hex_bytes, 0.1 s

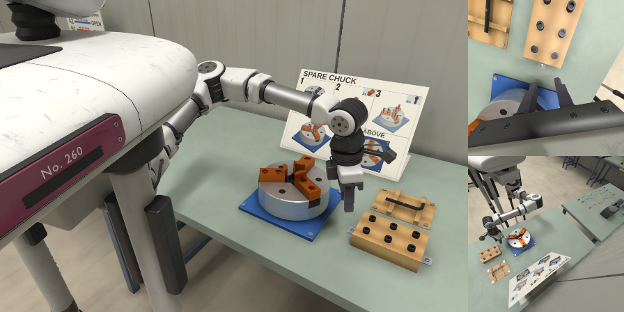R 252 506 602, 13 99 -1, -11 0 -99, 34. Base. Camera 1463, -2 52 85, 100 4 0

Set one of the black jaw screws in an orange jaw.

89286A8787FF786800B10800800800
